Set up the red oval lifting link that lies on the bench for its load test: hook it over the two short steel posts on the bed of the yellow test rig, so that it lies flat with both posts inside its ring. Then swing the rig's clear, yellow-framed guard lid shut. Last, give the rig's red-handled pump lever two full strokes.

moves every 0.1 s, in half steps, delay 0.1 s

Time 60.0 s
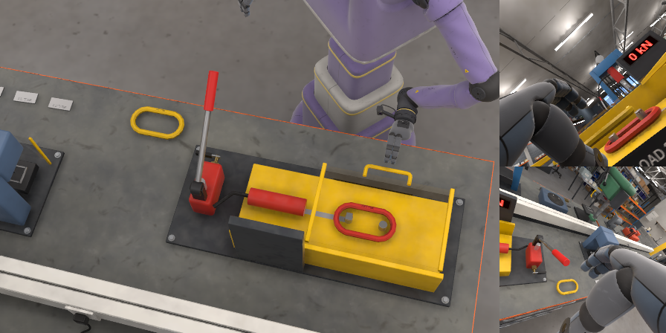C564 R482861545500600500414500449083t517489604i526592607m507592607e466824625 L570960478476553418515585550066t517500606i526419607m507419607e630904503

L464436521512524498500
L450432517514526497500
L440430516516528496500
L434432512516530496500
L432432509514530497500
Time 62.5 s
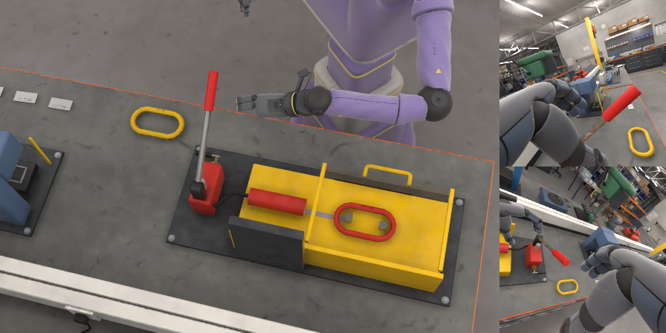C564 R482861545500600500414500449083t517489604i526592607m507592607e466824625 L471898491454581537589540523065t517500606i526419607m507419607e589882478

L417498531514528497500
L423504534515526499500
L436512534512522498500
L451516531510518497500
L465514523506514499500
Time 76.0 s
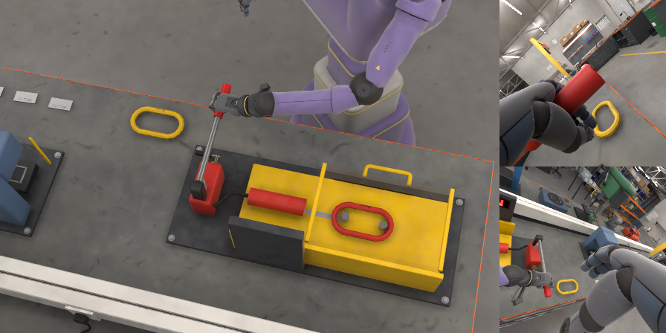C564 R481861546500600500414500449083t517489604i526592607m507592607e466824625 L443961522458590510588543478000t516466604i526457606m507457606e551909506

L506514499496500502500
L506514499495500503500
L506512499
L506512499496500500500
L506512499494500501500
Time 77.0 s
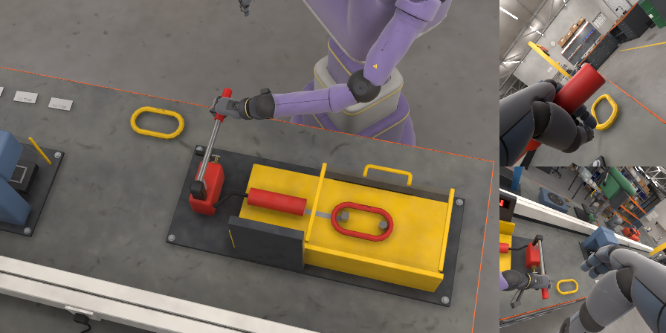C564 R481861546500600500414500449083t517489604i526592607m507592607e466824625 L442967521456590503587543474000t516466605i526457606m507457606e550910509

L507512496494500501500
L507512496496500500500
L508516498496500500500
L508520498496500500500
L510524497496498500500
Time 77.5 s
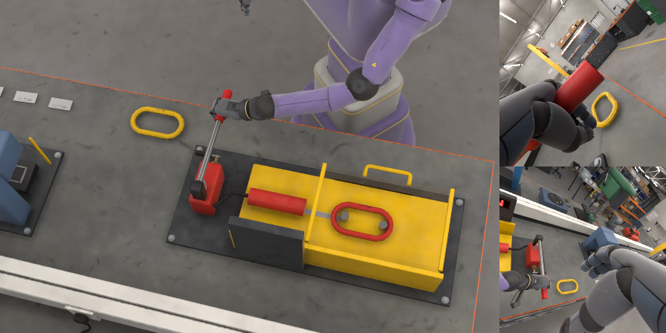C564 R482861546500600500414500449083t517489604i526592607m507592607e466824625 L442969521455589499586543472000t516466605i526457606m507457606e549911510

L501498502500500500500
Lt500498499
L501500502
Li500501499m500499500
hold
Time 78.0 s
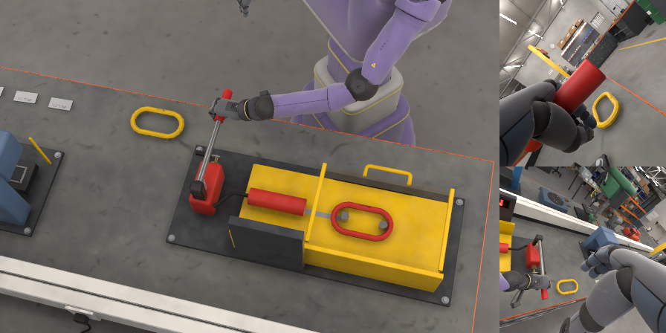C564 R481861545500600500414500449083t517489604i526592607m507592607e466824625 L441969520455589499586543472000t516466605i526458606m507458606e548911510

hold
L508498507504500495500
L513494511508500494500
L513486511509500495500i500503499m500501500e506492486
L510480511510500497500
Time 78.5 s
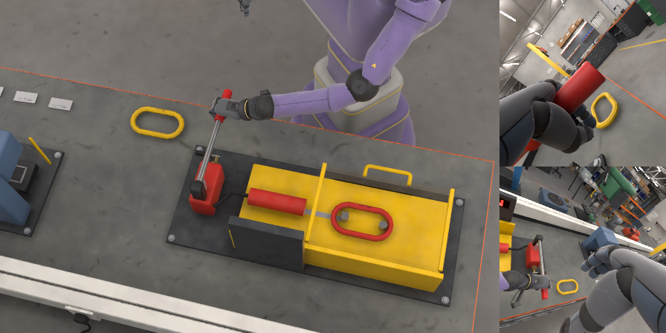C564 R481861545500600500414500449083t517489604i526592607m507592607e466824625 L442968521456590500586542473000t516466604i526457606m507457606e549910510

L509472509510500497500
L509464509512500498500
L509458509516500496500
L507454510518500495500
L509450509519500497500
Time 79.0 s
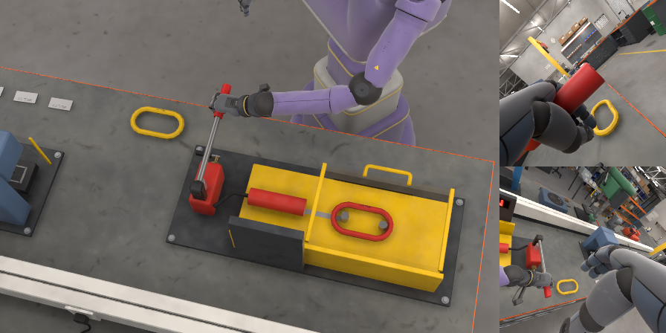C564 R481861545500600500414500449083t517489604i526592607m507592607e466824625 L443960522460591512588542478000t516466604i526457606m507457606e551907505

L508448507520500496500
L505446504520500496500
L505444502521500498500
L505446502521500498500
L504446500520500496500
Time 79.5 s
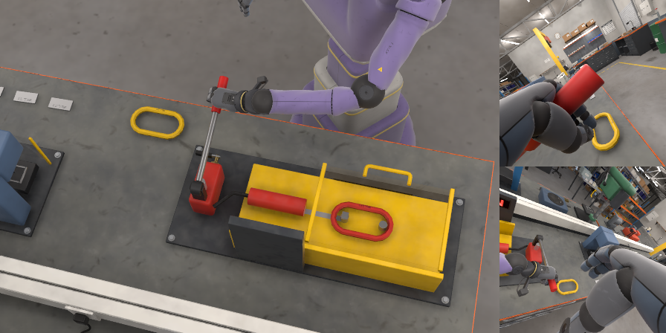C564 R481861545500600500414500449083t517489604i526592607m507592607e466823625 L443947523464589529590541487000t516466604i526457606m507457606e552904501

L503444496520500496500
L502444495521500498500
L501446493521500498500
L502448490520500496500
L501448488519500497500
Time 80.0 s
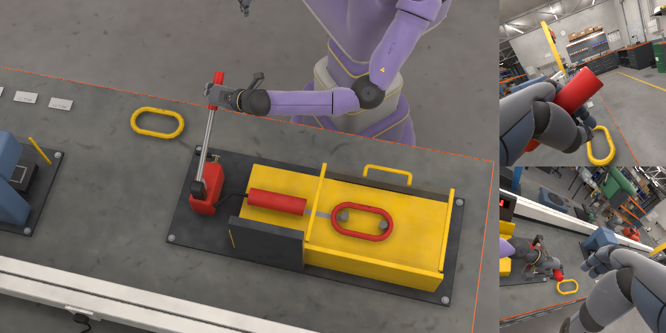C564 R481861545500600500414500449083t517489604i526592607m507592607e466823625 L442933521469583546592538494000t516466604i526457606m507457606e551900499

L501452488517500498500
L501458488517500498500
L499462489515500499500
L500468491512500498500
L501474493509500500500
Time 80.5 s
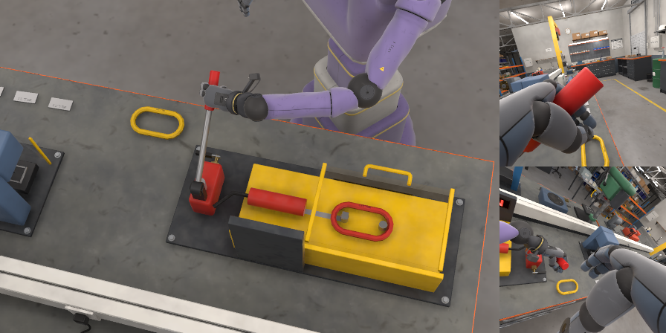C564 R481861545500600500414500449083t517489604i526592607m507592607e466823625 L441922517472576559594534500000t516466604i526457606m507457606e549897498

L501480497507498501500
L502484499e496492497
Li500501499m500499500e494490497
L500494500
L501498502500500500500
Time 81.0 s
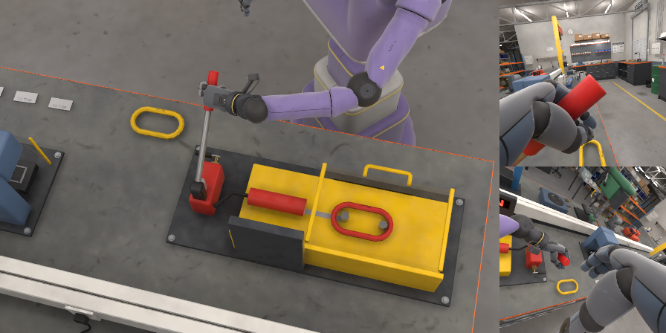C564 R482861545500600500414500449083t517489604i526592607m507592607e466823625 L441918515472573563594534502000t516466605i526458606m507458606e548894497

hold
hold
L503498505
L503504505496500502500
L503510510493502504500
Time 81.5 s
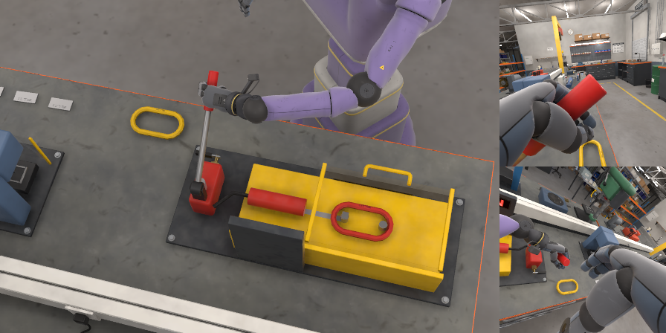C564 R482861545500600500414500449083t517489604i526592607m507592607e466824625 L441918515472573563594534502000t516466604i526457606m507457606e548894497

L505516513490502503500t499498500
L505524518488500504500i500503499m500501500
L509532520486500503500
L509538520484500504500
L509540520482500505500
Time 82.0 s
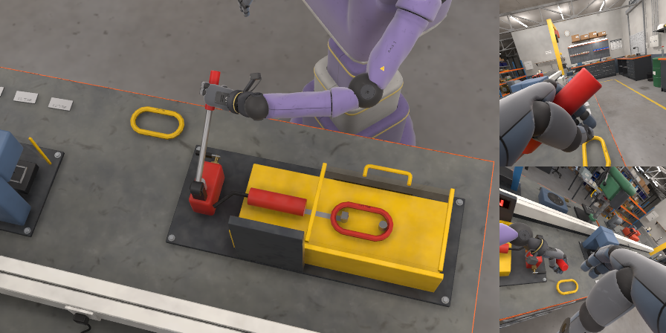C564 R482861545500600500414500449083t517489604i526592607m507592607e466824625 L442924518470578555593537498000t516466605i526457606m507457606e549897498

L509542520482500505500
L507542517482500505500
L508544516482500505500
L507544514482498505500
L507544512482498505500
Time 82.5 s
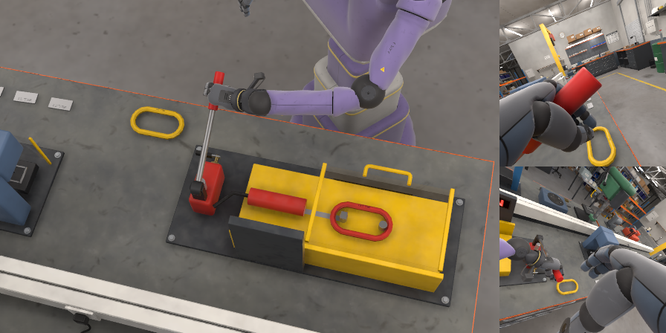C564 R482861545500600500414500449083t517489604i526592607m507592607e466824625 L442935522467584543591540492000t516466605i526457606m507457606e551901499

L506546511482500505500
L506546511482500505500
L505544509482500505500e498510510
L504546507482500505500
L505546504482500505500
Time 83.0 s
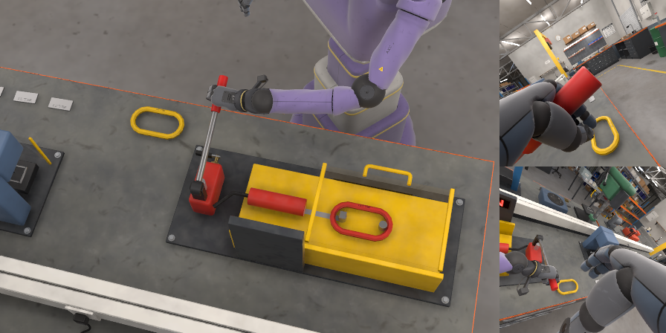C564 R482861546500600500414500449083t517489604i526592607m507592607e466824625 L443947524463589527589542485000t516466605i526457606m507457606e552904501

L505548504482500505500
L504546503482498505500
L504544500482498505500
L504542498484500504500
L504538498486500503500
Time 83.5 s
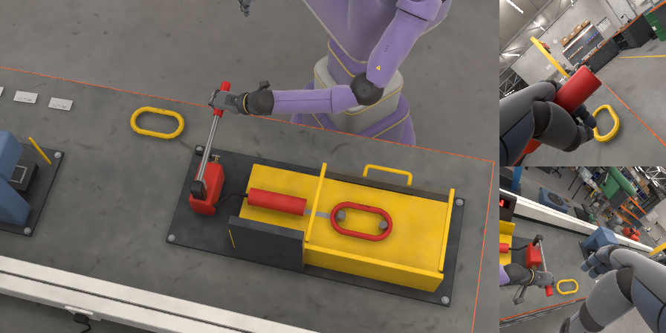C564 R482861546500600500414500449083t517489604i526592607m507592607e466824625 L443959523459590513588543478000t516466605i526457606m507457606e551908505

L504532498488500502500t500499499
L504528498489500501500
L504524495492498502500
L504518495494498501500
L504514498494500501500
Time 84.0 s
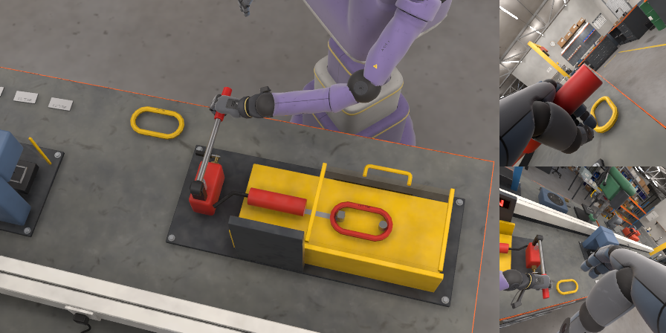C564 R482861546500600500414500449083t517489604i526592607m507592607e466824625 L442966522457590504587543474000t516466605i526458606m507458606e550910509

L504512498
L505510497496500502500
L505508497
L504506500497498499500
hold
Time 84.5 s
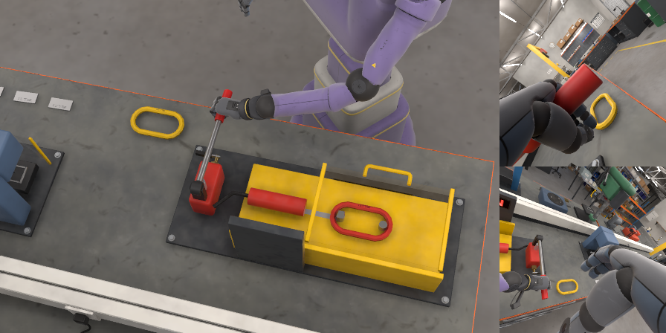C564 R482861546500600500414500449083t517489604i526592607m507592607e466824625 L442969522456590501586543472000t516466605i526458606m507458606e549911510

hold
hold
hold
L508498498502500499500i500502499m500499500
L509494495505500497500t499508502i500492502m500490503
L507486496507500496500t499525502i500478503m500476503
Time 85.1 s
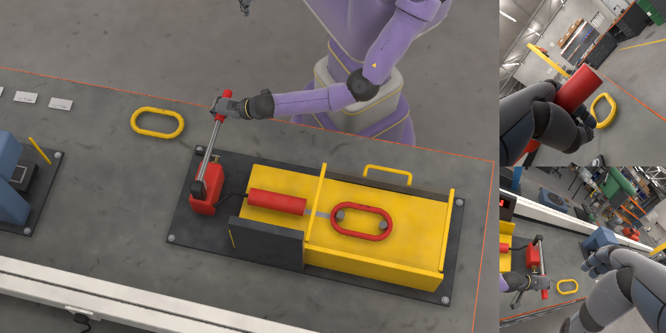C564 R481861546500600500414500449083t517489604i526592607m507592607e466824625 L442968522456590501586542473000t516466605i526457606m507457606e549911510

L509478500510500497500t499535501i500462501m500461501
L508470502512500498500t500531499i500469499m500468499
L507464505514500497500i500479497
L507458505516500496500m500491498e505484479
L507454505518500495500t501503500e502482478
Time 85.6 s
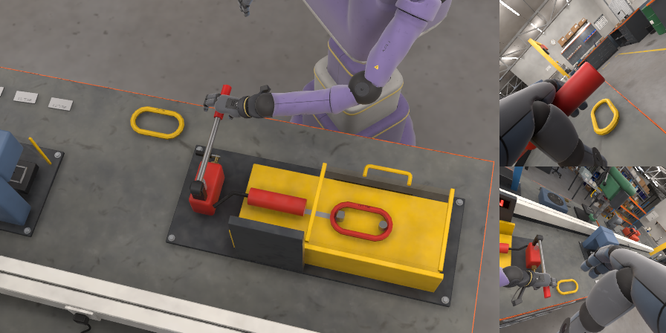C564 R482861546500600500414500449083t517489604i526592607m507592607e466824625 L443962522459591510588542477068t516502606i526419607m507419607e550908507

L506450503520500494500
L506448503522500495500
L504446503522500495500
L504446500522500495500
L504444498522500495500
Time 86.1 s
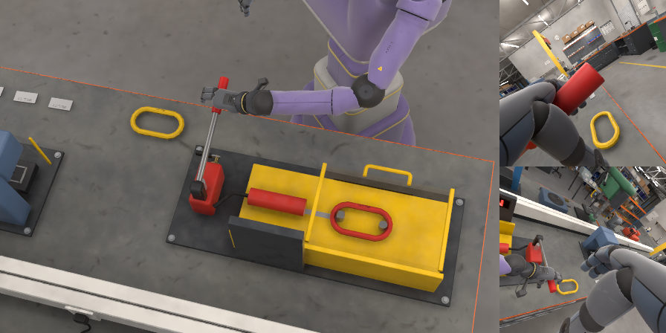C564 R482861545500600500414500449083t517489604i526592607m507592607e466824625 L443948522463589526590541485072t516504606i526416607m507416607e551904501

L503446496522500495500
L499446494522500495500
L501446493522500495500
L500446491522500495500
L498448488520500496500
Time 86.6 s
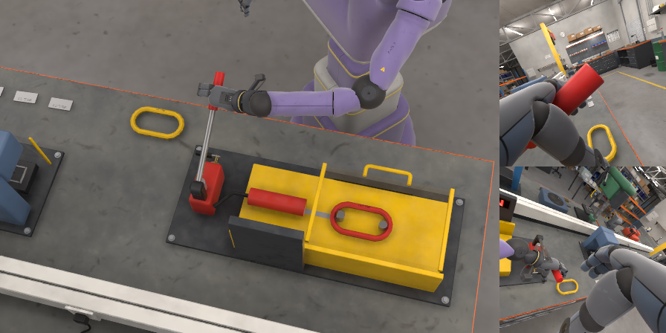C564 R482861545500600500414500449083t517489604i526592607m507592607e466824625 L443936521467584542592539493072t516504606i526416607m507416607e551900499

L496452488520500496500
L498456488518500495500e485480497
L498460488516500496500e485480497
L498464488514500497500
L498470492512500498500
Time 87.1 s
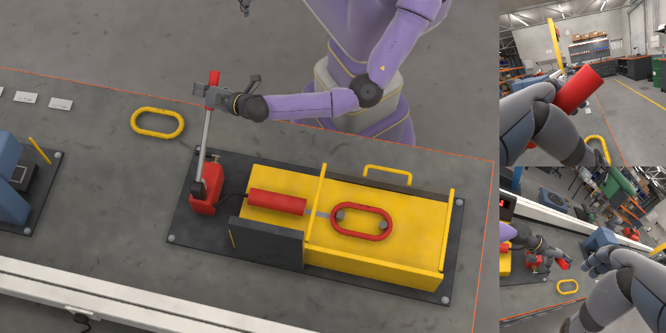C564 R482861545500600500414500449083t517489604i526592607m507592607e466823625 L442923516471576558593536500072t516504606i526416607m507416607e549896497

L499474494510500497500
L500482496506500499500
L500486496504500500500
hold
hold
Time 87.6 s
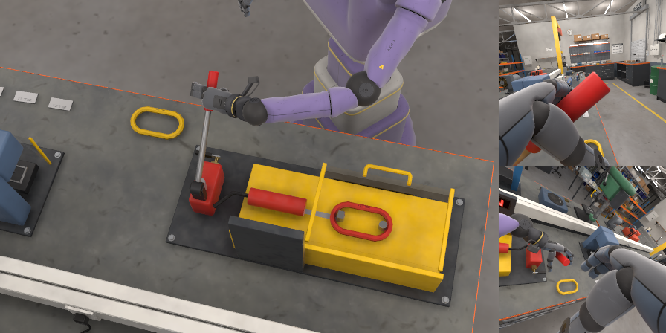C564 R482861545500600500414500449083t517489604i526592607m507592607e466823625 L441918514473572564594534502072t516504606i526416607m507416607e547894497

hold
L504492500t500509498i500490499m500490499
L506486494
L509478486i500492499m500492499
L512470480
L514464475
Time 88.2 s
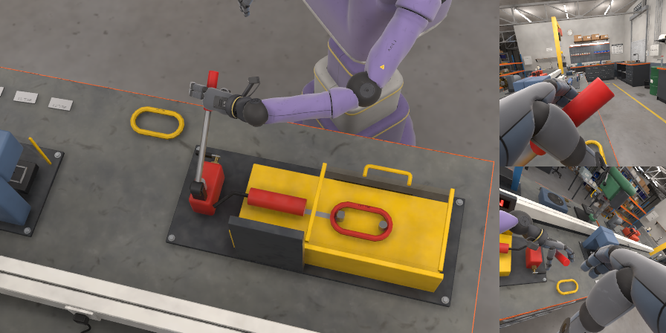C564 R482861545500600500414500449083t517489604i526592607m507592607e466823625 L442916512473572564594534502083t516511604i526407606m507407606e548893496

L516458471
L521454466
L522454465
L522456465
L525458466
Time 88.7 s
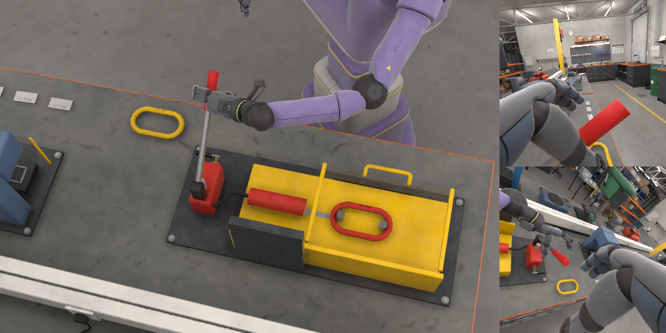C564 R482861545500600500414500449083t517489604i526592607m507592607e466823625 L446906503473572564594534502083t516513604i526407606m507407606e551888491

L531460468
L532464472
L533470476
L530476480e521486484
L523484488
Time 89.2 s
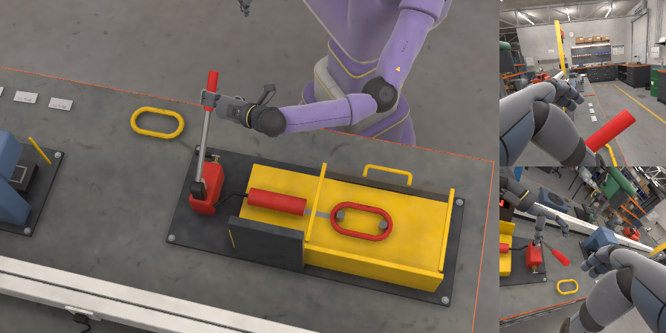C564 R482861545500600500414500449083t517489604i526592607m507592607e466823625 L454896494473572564594534502083t516513604i526407606m507407606e557884487

L515490494
hold
hold
hold
L502498504
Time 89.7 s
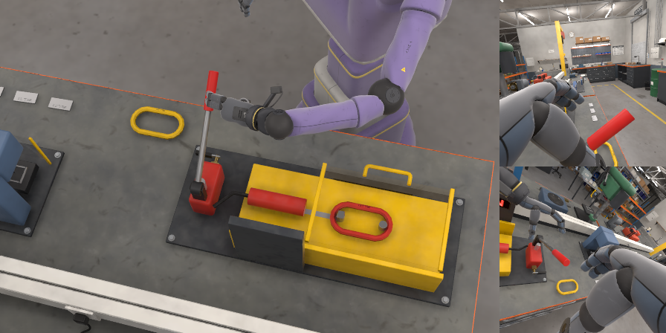C564 R482861545500600500414500449083t517489604i526592607m507592607e466824625 L457894492473572564594534502083t516513604i526407606m507407606e560883485

hold
hold
hold
hold
hold
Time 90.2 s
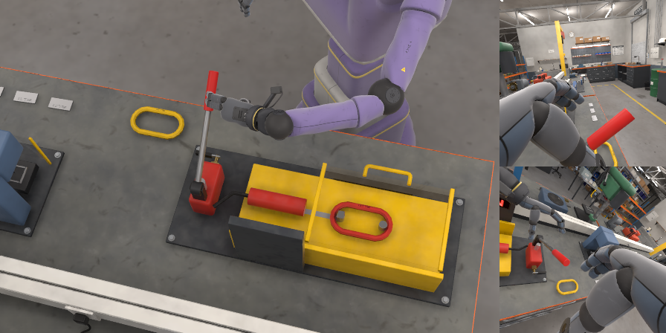C564 R482861545500600500414500449083t517489604i526592607m507592607e466824625 L457895492473572564594534502083t516513604i526407606m507407606e560883485

hold
